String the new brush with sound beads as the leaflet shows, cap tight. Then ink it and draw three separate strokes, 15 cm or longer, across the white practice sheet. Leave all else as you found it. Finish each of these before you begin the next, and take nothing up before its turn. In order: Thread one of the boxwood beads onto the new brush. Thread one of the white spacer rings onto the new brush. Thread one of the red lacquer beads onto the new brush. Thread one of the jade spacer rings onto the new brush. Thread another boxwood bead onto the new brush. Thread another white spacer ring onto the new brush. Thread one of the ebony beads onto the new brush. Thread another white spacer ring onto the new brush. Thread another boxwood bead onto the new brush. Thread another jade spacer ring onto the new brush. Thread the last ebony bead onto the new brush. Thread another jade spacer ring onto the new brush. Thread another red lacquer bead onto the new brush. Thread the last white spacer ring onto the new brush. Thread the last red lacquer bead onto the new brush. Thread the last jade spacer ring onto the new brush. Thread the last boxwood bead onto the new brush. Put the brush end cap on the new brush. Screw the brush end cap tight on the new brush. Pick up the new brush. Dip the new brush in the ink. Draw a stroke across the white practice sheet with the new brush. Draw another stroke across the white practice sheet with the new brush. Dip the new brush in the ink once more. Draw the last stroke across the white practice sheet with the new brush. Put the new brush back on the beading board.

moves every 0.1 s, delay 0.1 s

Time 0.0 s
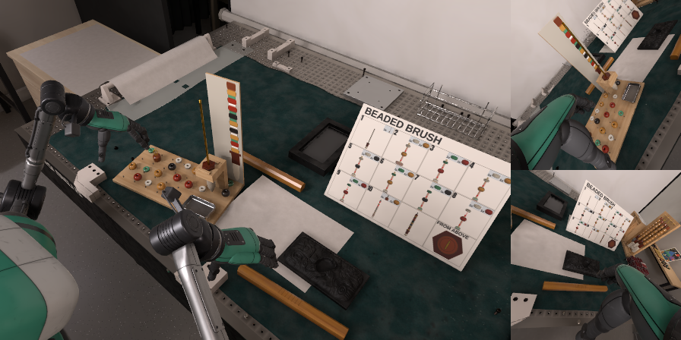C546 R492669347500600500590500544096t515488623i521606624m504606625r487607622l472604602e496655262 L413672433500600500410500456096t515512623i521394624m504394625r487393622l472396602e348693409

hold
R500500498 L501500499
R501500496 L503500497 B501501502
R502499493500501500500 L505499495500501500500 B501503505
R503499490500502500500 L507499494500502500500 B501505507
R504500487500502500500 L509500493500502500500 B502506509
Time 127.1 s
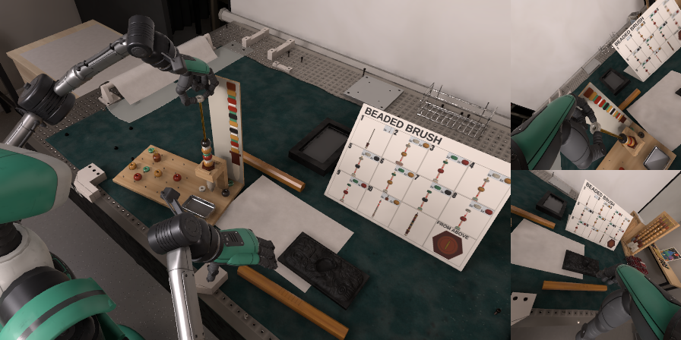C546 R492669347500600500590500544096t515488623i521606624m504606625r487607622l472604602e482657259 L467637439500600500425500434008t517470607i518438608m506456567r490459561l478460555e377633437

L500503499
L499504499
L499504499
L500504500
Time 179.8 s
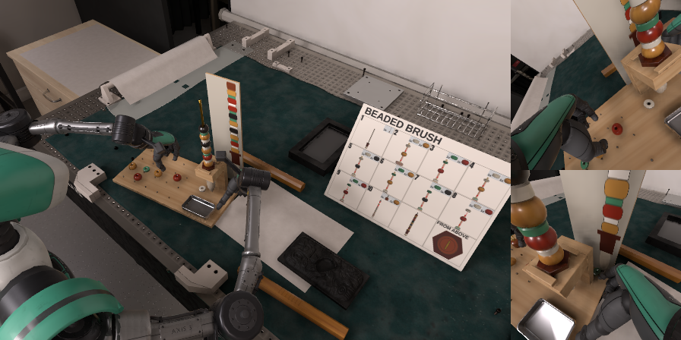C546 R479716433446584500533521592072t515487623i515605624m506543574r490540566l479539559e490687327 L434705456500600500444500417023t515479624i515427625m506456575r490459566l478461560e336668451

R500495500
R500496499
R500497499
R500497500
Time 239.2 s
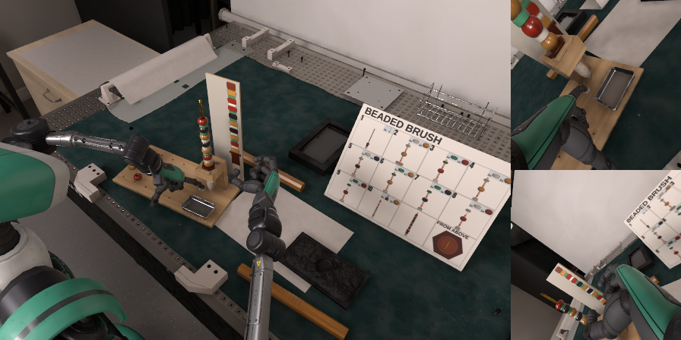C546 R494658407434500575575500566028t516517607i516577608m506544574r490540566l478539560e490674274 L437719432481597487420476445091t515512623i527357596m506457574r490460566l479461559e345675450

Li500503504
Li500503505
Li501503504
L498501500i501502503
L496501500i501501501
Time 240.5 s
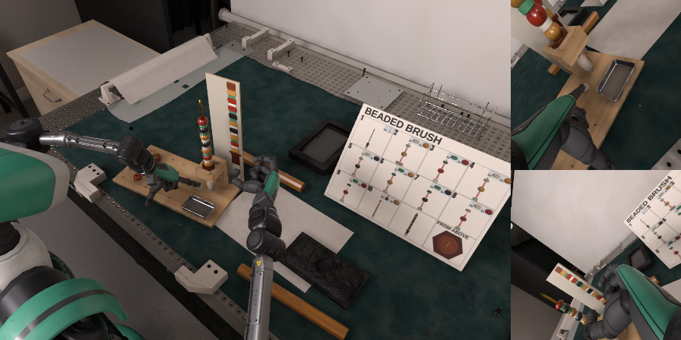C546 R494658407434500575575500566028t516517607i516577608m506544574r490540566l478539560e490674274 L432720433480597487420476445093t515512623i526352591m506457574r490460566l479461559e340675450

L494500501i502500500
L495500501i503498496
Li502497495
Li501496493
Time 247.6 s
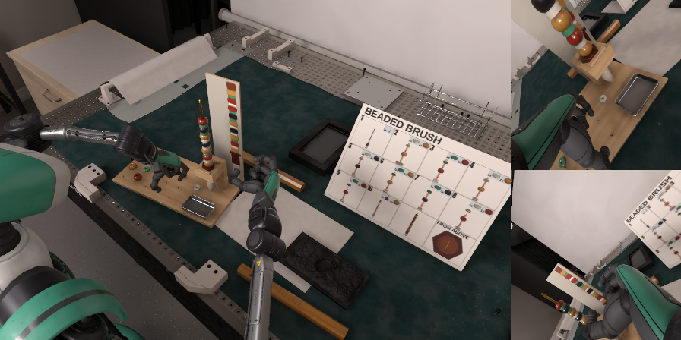C546 R494658407434500575575500566028t516517607i516577608m506544574r490540566l478539560e490674274 L438712440489599491428486432032t516487612i516423609m506457574r490460566l479461559e344673451

L519503513505491495500t501491497i500503499
L520504512505491495500t501496499i501503500
L520508508505492495500t500498500i500501500
L518512503504494496500
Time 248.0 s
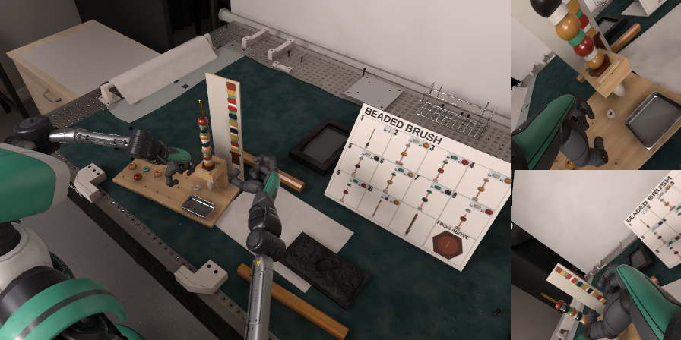C546 R494658407434500575575500566028t516517607i516577608m506544574r490540566l478539560e490674274 L448714445498600498438497422020t517478606i517429608m506457574r490460566l479461559e351675450

L514513500502496498500t500498500e513503498
L510511499t500499499i500502499
L506508498t500496498i501506498m501500498r500500498l500499498
L503506498t501500500i500500501m501500500r499500500l500499500
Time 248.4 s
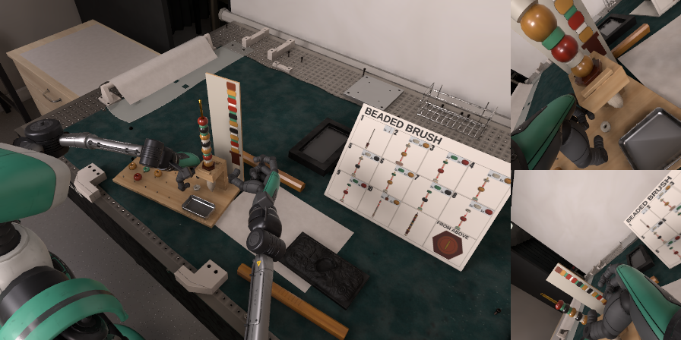C546 R494658407434500575575500566028t516517607i516577608m506544574r490540566l478539560e490674274 L453718445500600500440500420017t517476606i517431607m506457574r490460566l479461559e355676449

L502503498t500501501i499498501m500500501r500500501
Li499497501l500500501
Li500499500
hold
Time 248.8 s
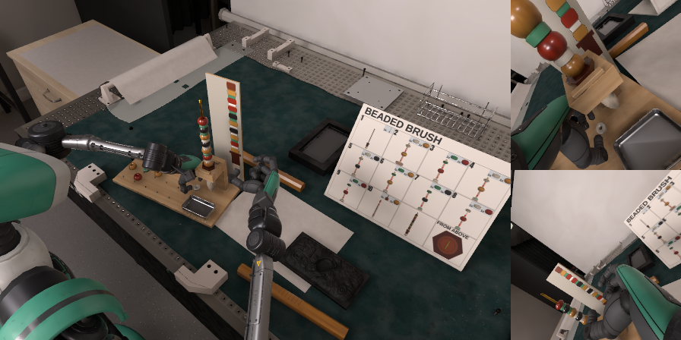C546 R494658407434500575575500566028t516517607i516577608m506544574r490540566l478539560e490674274 L454720445500600500440500420018t517476606i517430608m506457574r490460566l479461559e356677449

L499500500
L500503500
L501507499
L501509499
L501508499
L500506500
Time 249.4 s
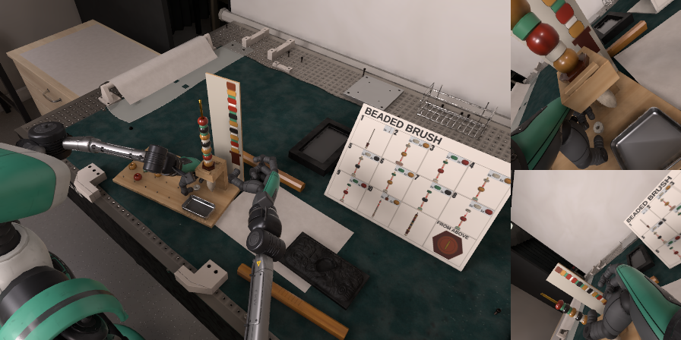C546 R494658408434500575575500566028t516517607i516577608m506544574r490540566l478539560e490674274 L454723445500600500440500420018t517476606i517430608m506457574r490460566l479461559e356678448

L500505500
L500503501
L500502500
hold
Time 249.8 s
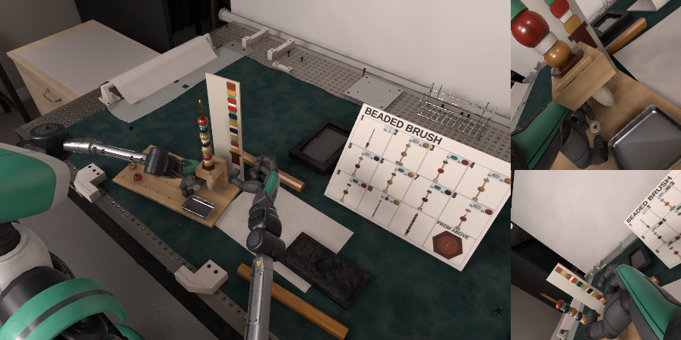C546 R494658407434500575575500566028t516517607i516577608m506544574r490540566l478539560e490674274 L454724445500600500440500420018t517476606i517431607m506457574r490460566l479461559e356679448

hold
Lt501495500i501504501
hold
Li500505501
Lt500498500i500505500
Lt500498500i500505500
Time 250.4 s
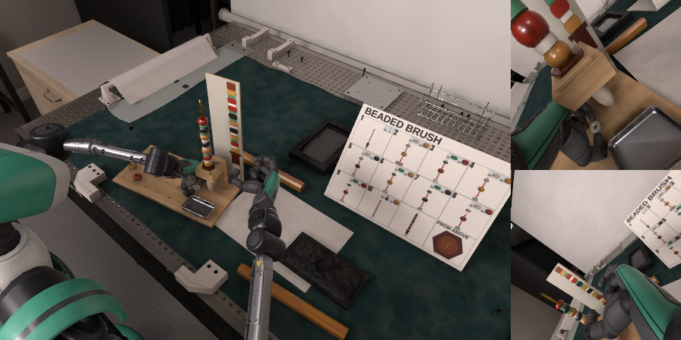C546 R494658407434500575575500566028t516517607i516577608m506544574r490540566l478539560e490674274 L454724445500600500440500420011t517472606i518435607m506457574r490460566l479461559e356679448

Lt500498500i500505500
Lt500501500i500501500
Lt500498499i500502499m500500497r500500497l500500498
hold
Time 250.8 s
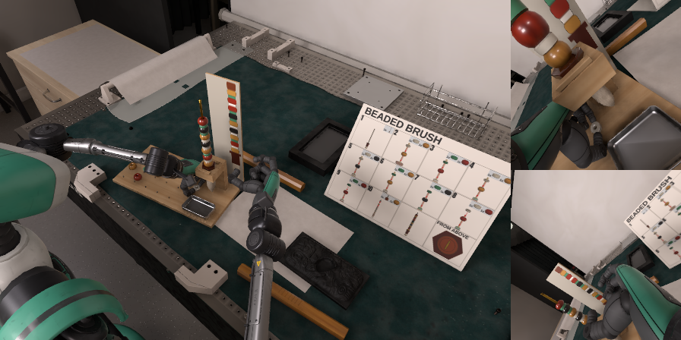C546 R494658407434500575575500566028t516517607i516577608m506544574r490540566l478539560e490674274 L454724445500600500440500420009t517472606i518438607m506457574r490460566l479461559e356679448

Lt500496499i500504499m500500497r500500497l501500497
Lm500500497r500500497
Li501505499m500500497r500500497l501499498
Lm500500497r500500497l500500498
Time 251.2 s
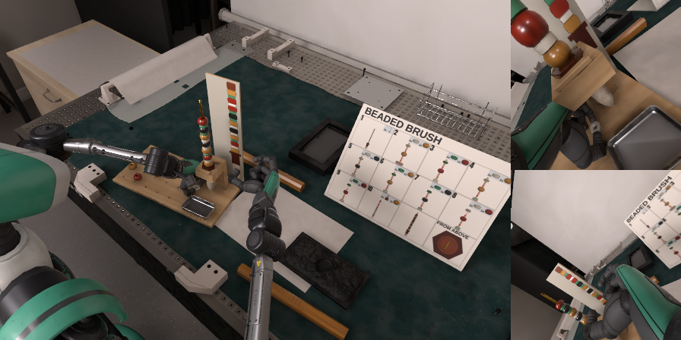C546 R494658407434500575575500566028t516517607i516577608m506544574r490540566l478539560e490674274 L454724445500600500440500420008t517470606i518438607m506457570r490460562l479461556e356679448

L499499500
L498495500m500500497r500499498l500500498
L496489501
L494483502
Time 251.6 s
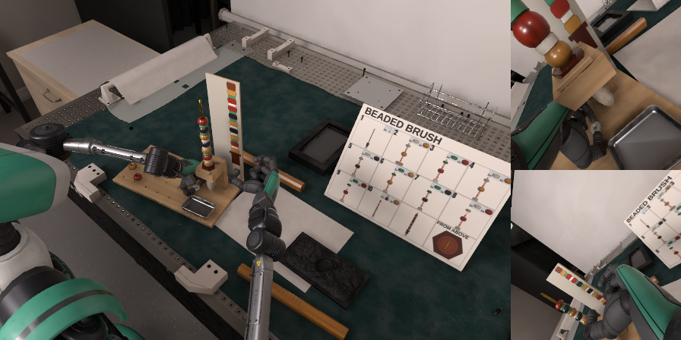C546 R494658408434500575575500566028t516517607i516577608m506544574r490540566l478539560e490674274 L454723445500600500440500420008t517470607i518438608m506457566r491460559l479460554e356678449

L490477503m500499498r499499499l500499499
L486471504500501500500
L485463505500502500500e486482505
L487456504500503500500e489479504
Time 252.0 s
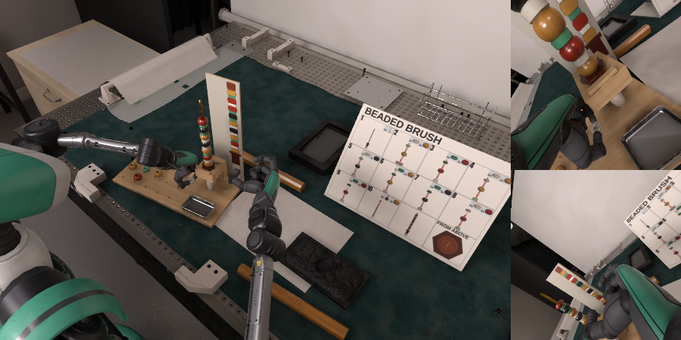C546 R494658408434500575575500566028t516517607i516577608m506544574r490540566l478539560e490674274 L448710447501600500439500420008t517470607i518438608m506456564r490458558l479459553e351673450

L492451502500503501500e495479503
L496449501500504501500e502479502
L501448499500504501500e507479501
L503447498500504500500e510478499
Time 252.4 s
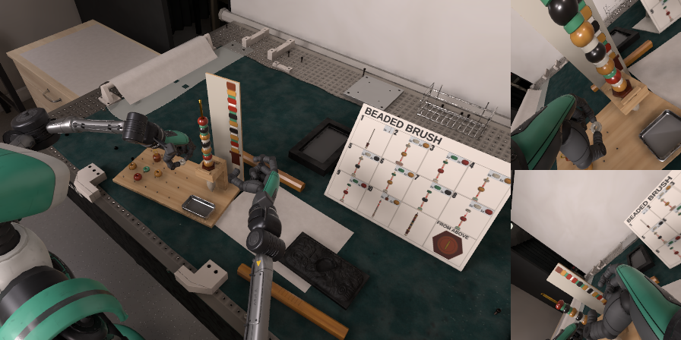C546 R494658407434500575575500566028t516517607i516577608m506544574r490540566l478539560e490675274 L446692447500600500436500423008t517470607i518438608m506456564r490458558l479459553e351664451

L503446498500503500500e511477498
L501447497500503500500e511477498
L501448497500504500500e512477497
L502449496500504500500e513477496
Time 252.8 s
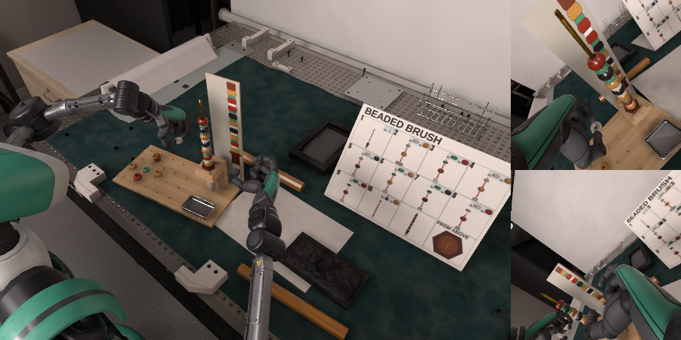C546 R494658407434500575575500566028t516517607i516577608m506544574r490540566l478539560e490675274 L447671446500600500432500426008t517470607i518438608m506456564r490458558l479459553e355655450

L503449496500503500500e514475494
L502450497500503500500e514475493
Re500496499 L502448497500504500500e514473491
L503449495500504500500
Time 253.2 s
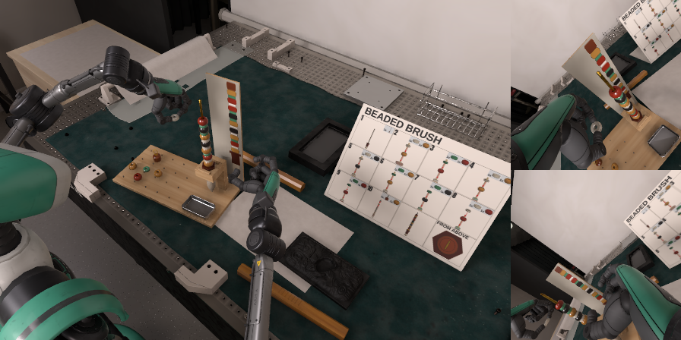C546 R494658408434500575575500566028t516517607i516577608m506544574r490540566l478539560e491674274 L448647445500600500428500431008t517470607i518438608m506456564r490458558l479459553e361645447

L512456493500503500500
L524472493500503500500
L532487493
L531498493
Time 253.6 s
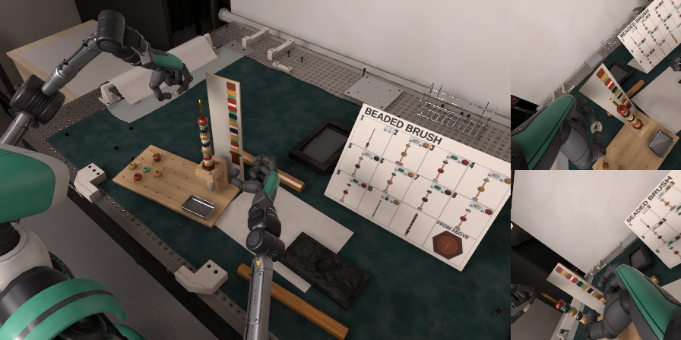C546 R493658407434500575575500566028t516517607i516577608m506544574r490540566l478539560e490674274 L455634442500600499425499434008t517470607i518438608m506456564r490458558l479459553e371636441

L527503493
L521504494
L515503496
L509501499
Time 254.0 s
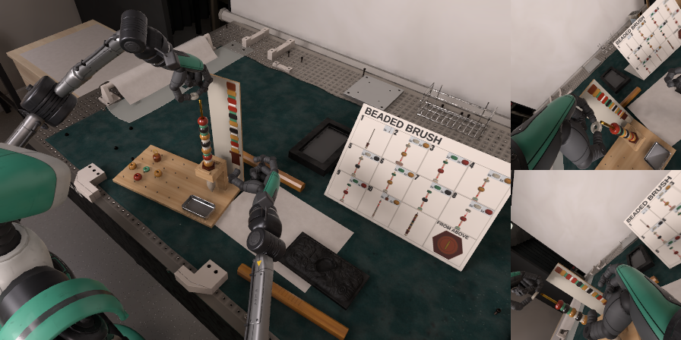C546 R494658407434500575575500566028t516517607i516577608m506544574r490540566l478539560e490674274 L466635439500600500425500434008t517470607i518438608m506456564r490458558l479459553e378635436

L504500500
hold
hold
L499501501
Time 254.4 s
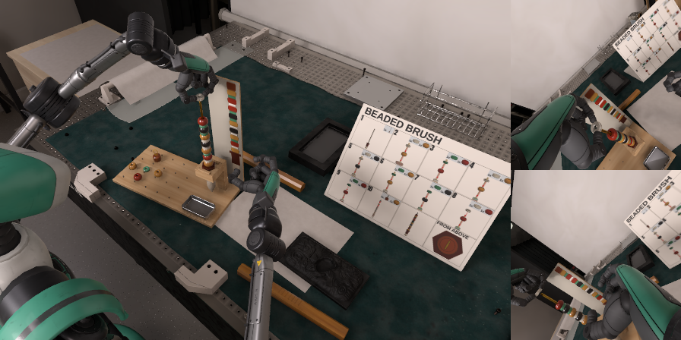C546 R494658407434500575575500566028t516517607i516577608m506544574r490540566l478539560e490674274 L467635439500600500425500434008t517470607i518438608m506456564r490458558l479459553e379635436

L499503502
L499503502
L500503501
L500502500
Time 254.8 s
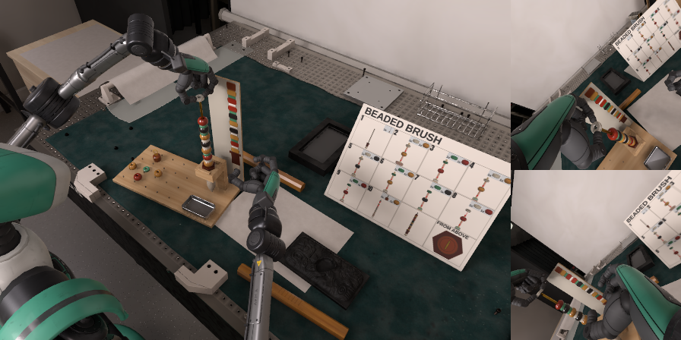C546 R494658408434500575575500566028t516517607i516577608m506544574r490540566l478539560e490674274 L467636440500600500425500434008t517470607i518438608m506456564r490458558l479459553e379636437

L500502500
L499501500
L499502500
L500503500
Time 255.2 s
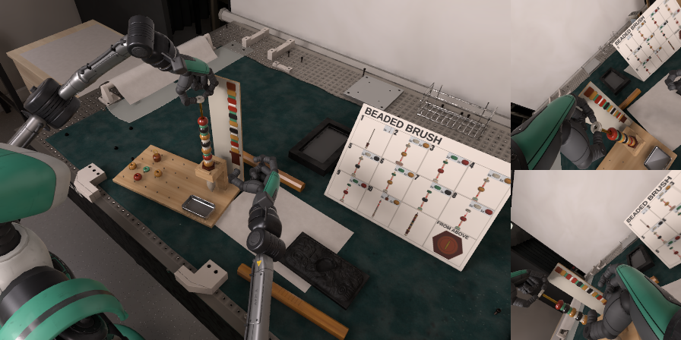C546 R494658407434500575575500566028t516517607i516577608m506544574r490540566l478539560e490674274 L467637440500600500425500434008t517470607i518438608m506456564r490458558l479459553e378636437

L500504500
L500504500
L499504500
Lt501498499r500499499
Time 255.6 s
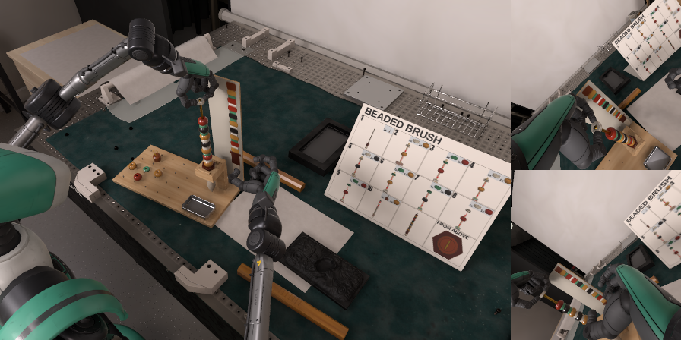C546 R494658407434500575575500566028t516517607i516577608m506544574r490540566l478539560e490674274 L467639440500600500425500434008t517470607i518438608m506456564r490458558l479459553e378637438

hold
hold
L500500500t501498500i500503500
Lt501503507i498494510m500500502
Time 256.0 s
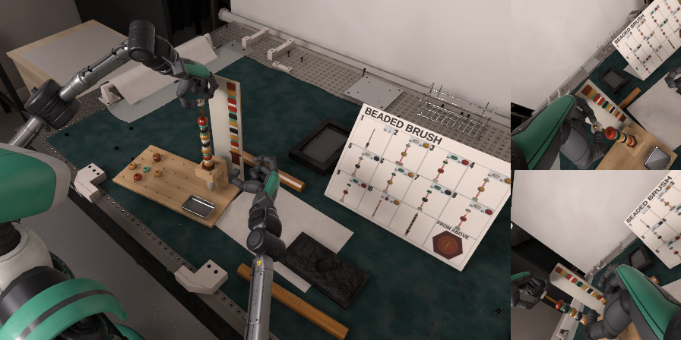C546 R494658407434500575575500566028t516517607i516577608m506544574r490540566l478539560e490674274 L467639440500600500425500434008t518470607i518438608m506456564r490458557l479459552e378638438

Lt500519516i496475518m500501505r500500502l500500501
Lt498535516i497463514m500501507r500503504l500500503
Lt497535508i500469504m500501507r500502506l500501503
Lt498523500i501485499m500500505r500500504l501503504
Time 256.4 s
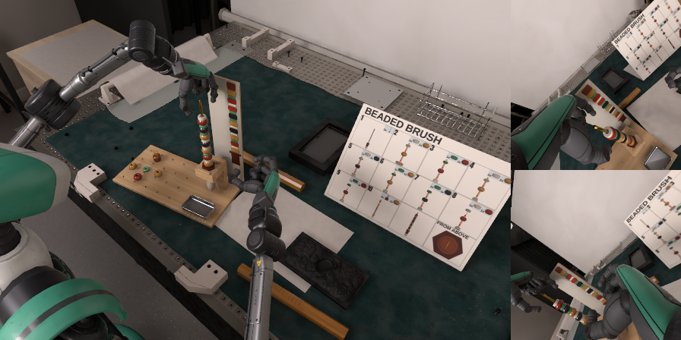C546 R494658407434500575575500566028t516517607i516577608m506544574r490540566l478539560e490674274 L467640440500600500425500434062t517506625i515400625m506457572r490460562l478460555e378638438

Lt498510498i501492498r500500504l501502503
Lr500500502l501501503
Lr500500502
L497499501t500495501i500505501l500499501
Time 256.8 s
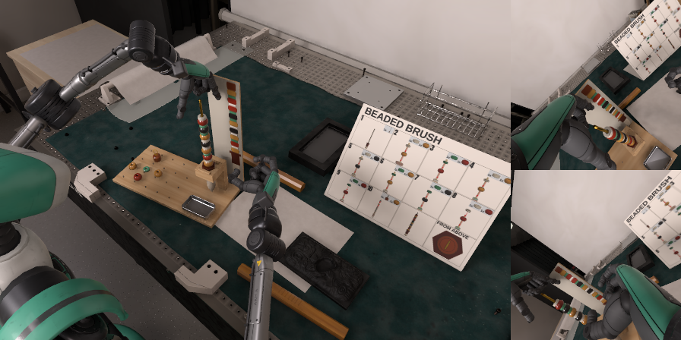C546 R494658407434500575575500566028t516517607i516577608m506544574r490540566l478539560e490674274 L467640440500600500425500434070t515512623i515398625m506457574r490460565l479462559e378638438

L492499503t500489501i500510500r500500501l500499501e491498504
L484498507t500488501i500510500
L477495510t500488500i500506499
L469500513500502500500t499488500i499508499
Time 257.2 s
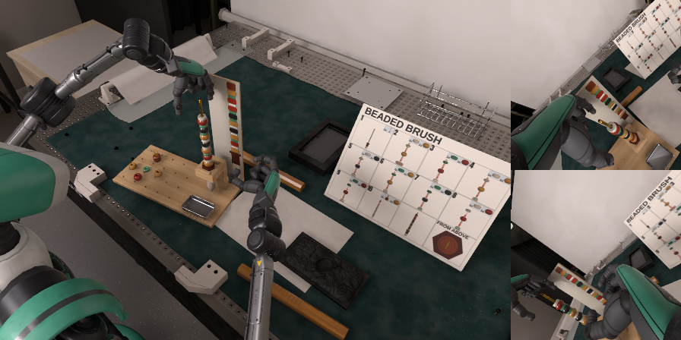C546 R494658407434500575575500566028t516517607i516577608m506544574r490540566l478539560e490673274 L459638444500600500425500434048t516497624i515410626m506457574r490460566l479461560e373638441

L463508514500506500500t499488500i499511500
L460520513500509500500t500488500i500511500
L462530511500510501500t500489500i500511500
L466538509500510501500t500492500i500505500
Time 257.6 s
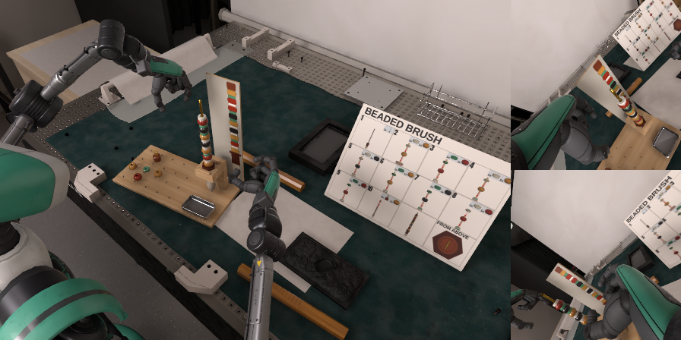C546 R494658408434500575575500566028t516517607i516577608m506544574r490540566l478539560e490673274 L446646448501600501419501442029t515484625i515423626m506457574r490460566l479461560e357647449

L468541508499510501500t500498500i500504500e455529510
L468543506499510500500t500498500e452527506
L466543505499510500500t501498499i501506499r500500499l500500499e451526501
L466542504500510500500t500499500i500501500r500501500l500501500e451524496
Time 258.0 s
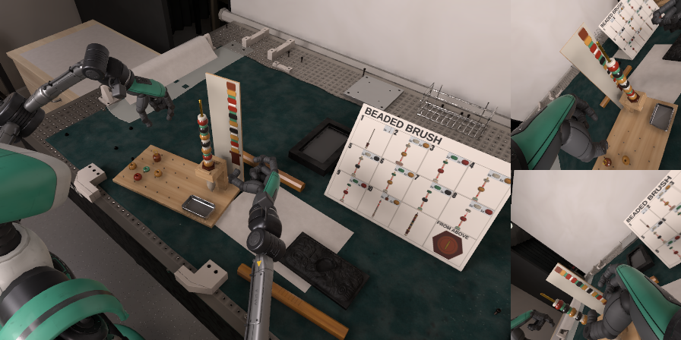C546 R494658408434500575575500566028t516517607i516577608m506544574r490540566l478539560e491674274 L432664451500600500411501454022t515479624i515427625m506457574r490460566l479461560e338659452

L467541504500510500500r500501500l500501500e451519492
L468543505499510501500r500500501l500500501e452516488
R500500500 L468544506499511501500r500499500l500499500e452512484
L468543506500511500500
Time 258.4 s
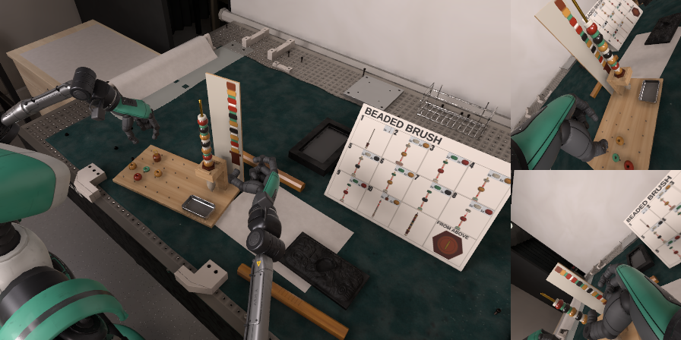C546 R494658407434500575575500566028t516517607i516577608m506544574r490540566l478539560e490673274 L419681454500600500405500468023t515480625i515427626m506457574r490460566l479461560e317665447

L467544504500510500500
L472542503499509500500
L481543502499508500500
L490541502500506500500
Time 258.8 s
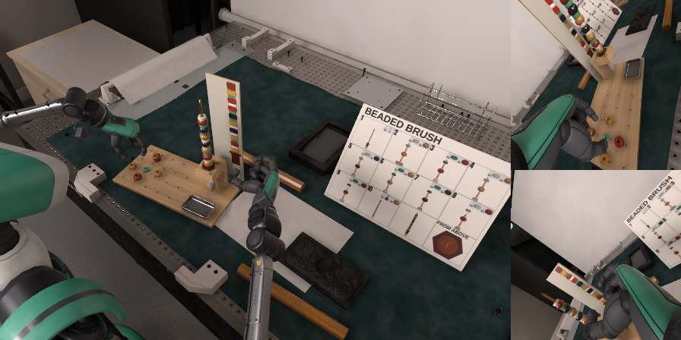C546 R493658407434500575575500566028t516517607i516577608m506544574r490540566l478539560e490673274 L408700455500600500402500481023t515480625i515427626m506457574r490460566l479461560e302666439

L496535501
L499527500500501500500
L500518499
L500510499
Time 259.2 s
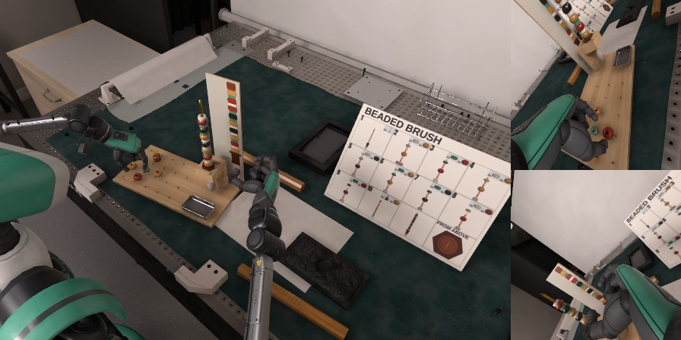C546 R494658408434500575575500566028t516517607i516577608m506544574r490540566l478539560e490673274 L407712455500600500401500484023t515480625i515427626m506457574r490460566l479461560e300667438

hold
hold
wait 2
L499505500
L498510500
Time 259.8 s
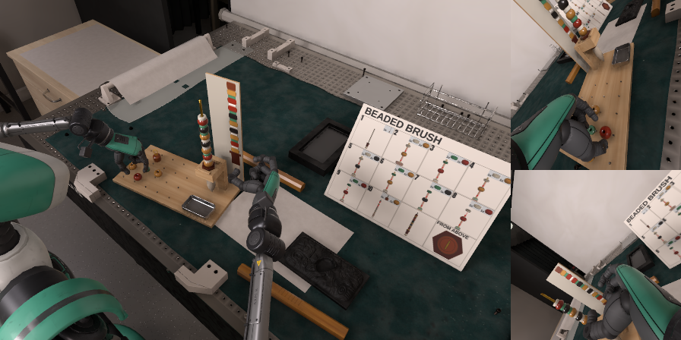C546 R494658408434500575575500566028t516517607i516577608m506544574r490540566l478539560e490673274 L407713455500600500401500484023t515480625i515427626m506457574r490460566l479461560e300667437

L499513500
L500511500
L500509500
L500505500
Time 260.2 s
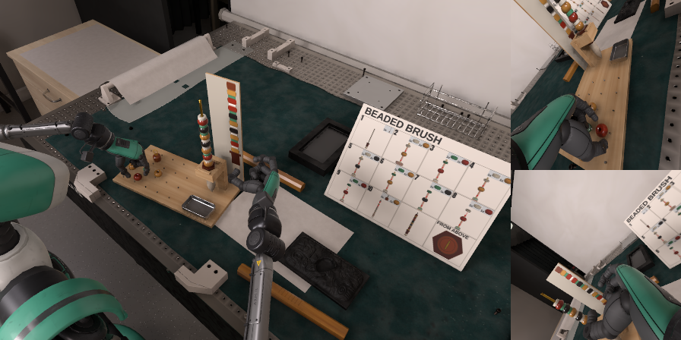C546 R494658408434500575575500566028t516517607i516577608m506544574r490540566l478539560e490673274 L406718455500600500401500484023t515480625i515427626m506457574r490460566l479461560e299668437

L500502500
hold
hold
Lt500494500i500505500
hold
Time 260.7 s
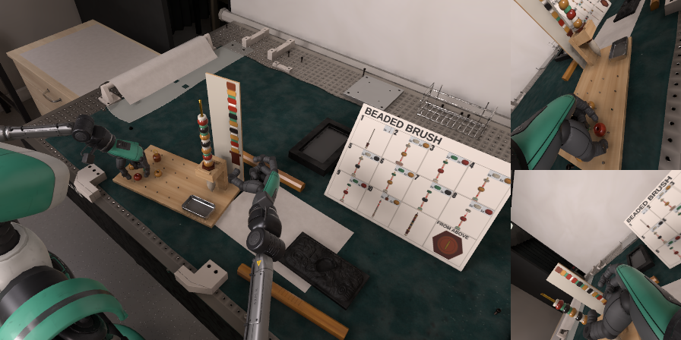C546 R494658408434500575575500566028t516517607i516577608m506544574r490540566l478539560e490673274 L406719455500600500401500484021t515478625i515428626m506457574r490460566l479461560e300668437

Lt500495500i500506500
Lt500495500i500506500
Lt500495500i500506500
Lt500499500i500502500
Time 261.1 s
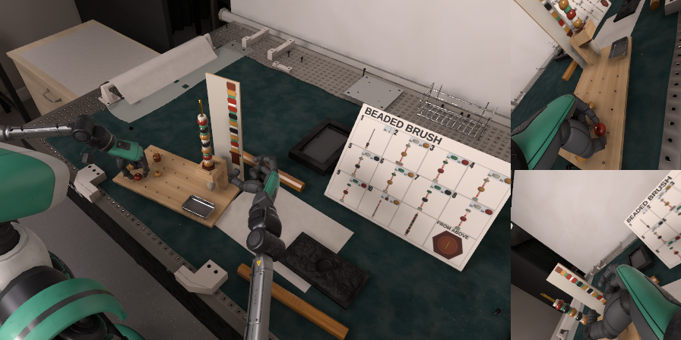C546 R494658408434500575575500566028t516517607i516577608m506544574r490540566l478539560e490673274 L406719455500600500401500484012t515473625i515434626m506457574r490460566l479461560e300668437

Lt500496498i500506498r500500499
Lt500491497i501510497m500500497r500500497l500500498
Lt501488497i502512497l501500497
Lm500500497r500500497
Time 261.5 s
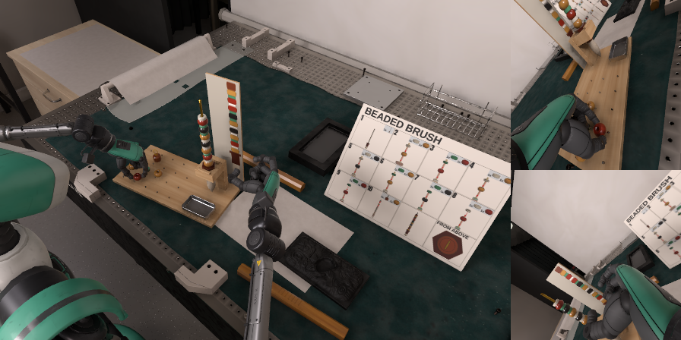C546 R494658408434500575575500566028t516517607i516577608m506544574r490540566l478539560e490673274 L406719455500600500401500484011t515472624i515435626m506457571r490460563l479461557e299668437

Lt501488497m500500497r500500497l501499498
Li501511497m500500497r500500497l500500498
Lm500500497r500500497l500500498
hold
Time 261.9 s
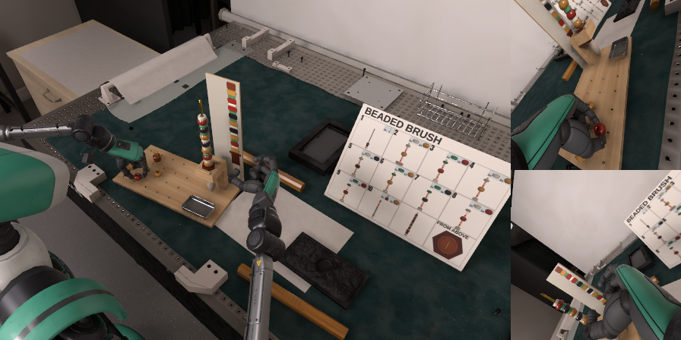C546 R494658408434500575575500566028t516517607i516577608m506544574r490540566l478539560e490673274 L406719455500600500401500484011t515472624i515435626m506456568r490460560l479460555e299668437

Lm500500497r500499497l500499498
hold
Lm500500497r500499498l500499498
hold
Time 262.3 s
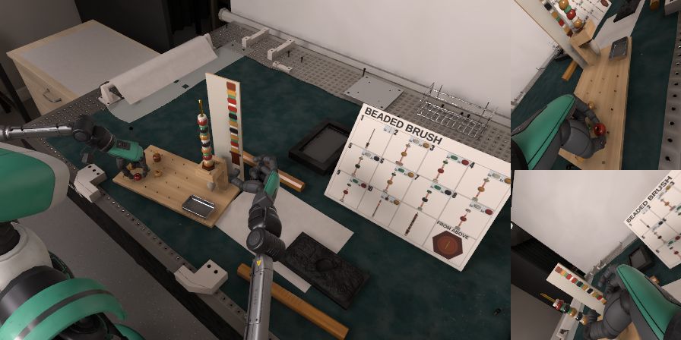C546 R494658408434500575575500566028t516517607i516577608m506544574r490540566l478539560e490673274 L406719455500600500401500484011t515472624i515435626m507456564r490459557l479459552e299668437

Lm500499498r499499498l500499498
L499498500
L499494500
L500488500
L501481499
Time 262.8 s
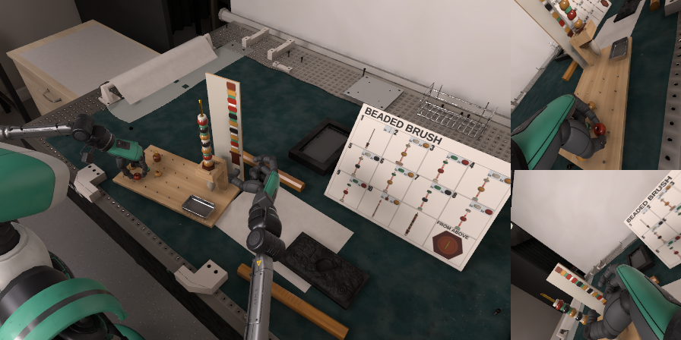C546 R494658408434500575575500566028t516517607i516577608m506544574r490540566l478539560e490673274 L406716455500600500401500484012t515472624i515435626m507455563r490458556l478458551e299667437

L503474499
L504467500500499500500
L507461499500496501500
L511455498500494501500
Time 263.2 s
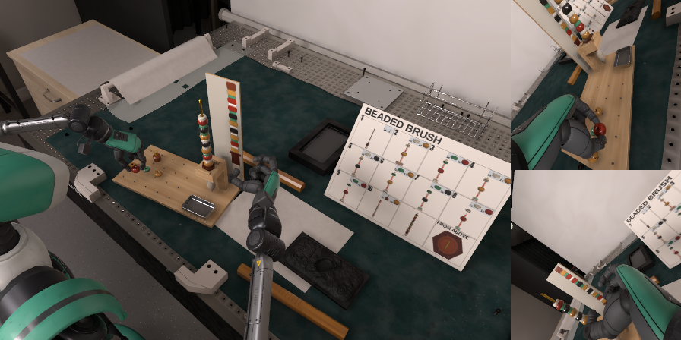C546 R494658408434500575575500566028t516517607i516577608m506544574r490540566l478539560e490673274 L408704455500600500402500482012t515472624i515435626m507455563r490458556l478458551e302667439

L515453497500492500500e522497514
L520455497500492500500
L523456496500491500500
L526455493500491500500
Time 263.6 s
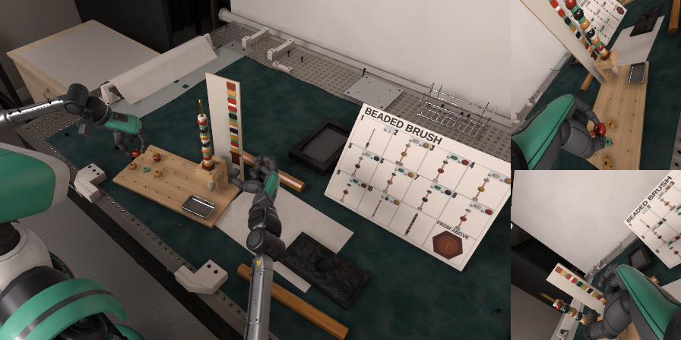C546 R494658407434500575575500566028t516517607i516577608m506544574r490540566l478539560e490674274 L414687454500600500404500472012t515472624i515435626m507455563r490458556l478458551e313666445

L526454492500491500500
L526454491500492500500
L525456491500492500500e543480510
L526457492500492500500
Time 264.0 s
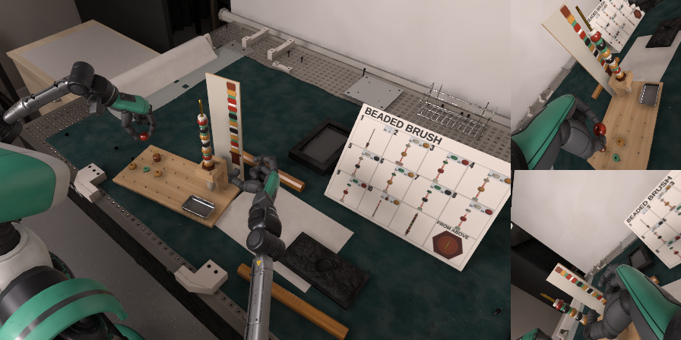C546 R494658408434500575575500566028t516517607i516577608m506544574r490540566l478539560e491674274 L426666450500600499409500459011t515472624i515435626m507455563r490458556l478458551e331661451

L526455492501491500500
L527452492501491500500
L526453492500491500500
L525455492500492500500
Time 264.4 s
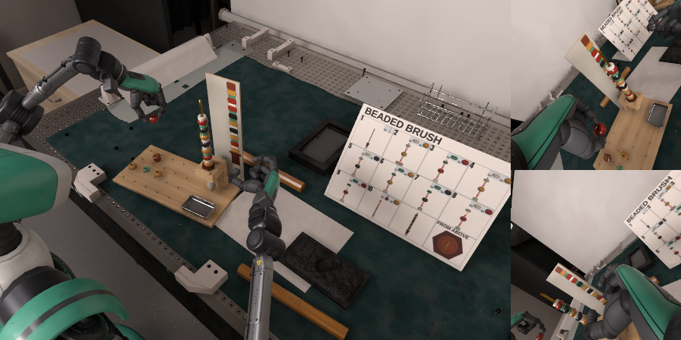C546 R494658408434500575575500566028t516517607i516577608m506544574r490540566l478539560e491674274 L437647447500600499415499447011t515472624i515435626m507455563r490458556l478458551e350649450

L525457492501492500500
L526457491501491499500
L530465491501491499500
L535478491500493500500e533474478
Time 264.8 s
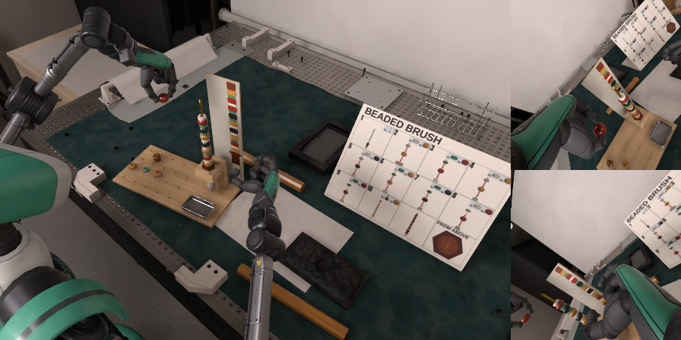C546 R494658408434500575575500566028t516517607i516577608m506544574r490540566l478539560e491674274 L447631444500600499421500439011t515472624i515435626m507455563r490458556l478458551e366636443

L536492491500495500500
L533500493
L527505495
L522505497
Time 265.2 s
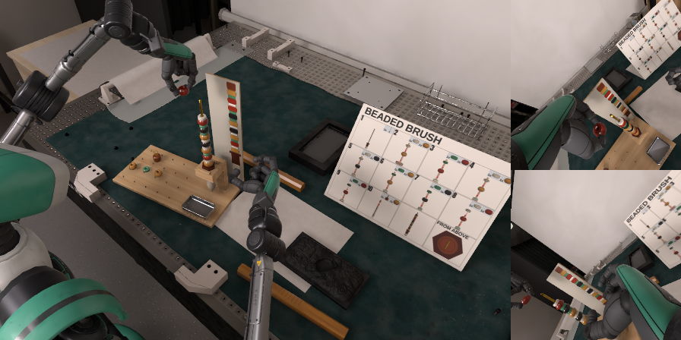C546 R494658407434500575575500566028t516517607i516577608m506544574r490540566l478539560e490674274 L461628440499600499425499434011t515472624i515435626m507455563r490458556l478458551e377631436

L516503497
L509502498e503497496
L504500499e499496498
hold
